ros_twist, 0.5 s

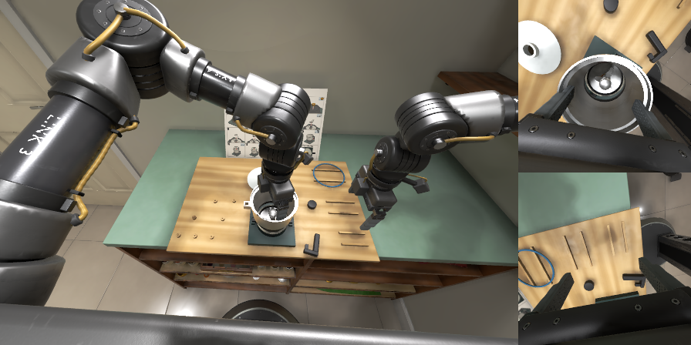R 421 -267 144, 0 0 -100, -100 -1 0, 110. L 418 -21 160, 0 1 -100, -95 -32 0, 98. Base. Camera 129 5 621, 65 3 -76, 5 -100 0

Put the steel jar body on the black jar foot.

right_twist: {linear: {x: 0.000, y: 0.000, z: 0.000}, angular: {x: 0.00, y: 0.00, z: 0.00}}
right_gripper: {position: 0.110}
left_twist: {linear: {x: 0.000, y: 0.000, z: -0.018}, angular: {x: 0.00, y: 0.00, z: 0.00}}
left_gripper: {position: 0.103}
cmd_vel: {linear: {x: 0.000, y: 0.000}, angular: {z: 0.000}}
